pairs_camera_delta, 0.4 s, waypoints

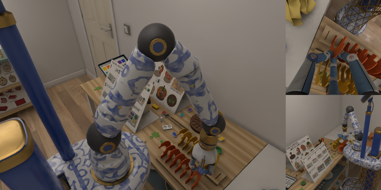R 227 301 757, -1 83 56, -60 -45 66, 0, tips 0 -8 146, 5 3 145, -4 3 145. Base. Camera 821, -6 -80 -60

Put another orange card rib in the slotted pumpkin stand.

position x=-2 y=-114 z=-68 rotation rx=+0.6 ry=+1.4 rz=+0.9 grip=+39 thumb thumb_x=+0 thumb_y=+28 thumb_z=-21 index index_x=-33 index_y=-20 index_z=-33 middle middle_x=+32 middle_y=-19 middle_z=-33 | base forward=+0 left=+0 turn_left=+0.0
